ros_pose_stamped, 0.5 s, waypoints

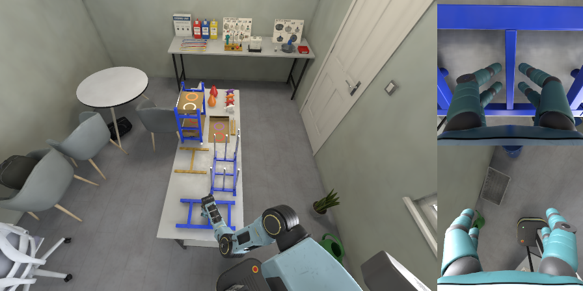R 251 -560 276, 8 -15 -99, -100 0 -8, 112, tips 19 -66 131, 19 66 131, -19 66 131, -19 -66 131. L -74 530 27, 1 0 -100, 88 -47 0, 26, tips 19 21 132, 19 -21 132, -19 -22 131, -19 22 131. Base. Camera -194 178 1262, 27 54 -80, 90 -44 1
right_pose: {position: {x: 0.2507, y: -0.5599, z: 0.2761}, orientation: {x: 0.702, y: -0.707, z: 0.082, w: 0.023}}
right_gripper: {position: 0.1117}
right_thumb: {thumb_x: 0.0186, thumb_y: -0.0659, thumb_z: 0.1311}
right_index: {index_x: 0.0186, index_y: 0.0659, index_z: 0.1311}
right_middle: {middle_x: -0.0186, middle_y: 0.0658, middle_z: 0.1312}
right_ring: {ring_x: -0.0186, ring_y: -0.0657, ring_z: 0.1312}
left_pose: {position: {x: -0.0740, y: 0.5298, z: 0.0269}, orientation: {x: 0.858, y: 0.514, z: 0.002, w: 0.001}}
left_gripper: {position: 0.0259}
left_thumb: {thumb_x: 0.0187, thumb_y: 0.0209, thumb_z: 0.1317}
left_index: {index_x: 0.0186, index_y: -0.0212, index_z: 0.1316}
left_middle: {middle_x: -0.0186, middle_y: -0.0218, middle_z: 0.1312}
left_ring: {ring_x: -0.0186, ring_y: 0.0223, ring_z: 0.1312}
base: {forward: 0.0000, left: 0.0000, turn_left: 0.000}

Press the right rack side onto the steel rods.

right_pose: {position: {x: 0.2506, y: -0.5602, z: 0.2760}, orientation: {x: 0.702, y: -0.707, z: 0.082, w: 0.023}}
left_pose: {position: {x: -0.0737, y: 0.5297, z: 0.0274}, orientation: {x: 0.856, y: 0.518, z: 0.000, w: -0.003}}
left_gripper: {position: 0.0041}
left_thumb: {thumb_x: 0.0187, thumb_y: 0.0081, thumb_z: 0.1307}
left_index: {index_x: 0.0186, index_y: -0.0104, index_z: 0.1306}
left_middle: {middle_x: -0.0186, middle_y: -0.0128, middle_z: 0.1312}
left_ring: {ring_x: -0.0186, ring_y: 0.0133, ring_z: 0.1312}
base: {forward: -0.0003, left: 0.0002, turn_left: 0.000}
